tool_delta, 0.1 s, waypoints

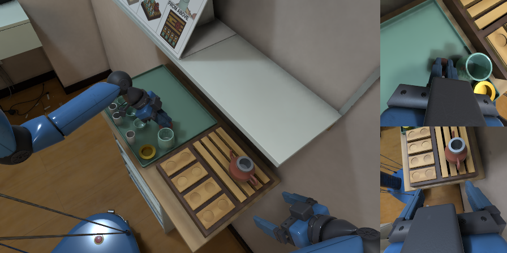R 240 614 175, -38 76 52, 81 0 59, 94. L -49 731 515, 62 78 -7, -12 0 -99, 13. Base. Camera 778, 4 83 56, 100 -5 0

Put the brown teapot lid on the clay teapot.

R500500500500500500500 L532492475501500499498 B500500500
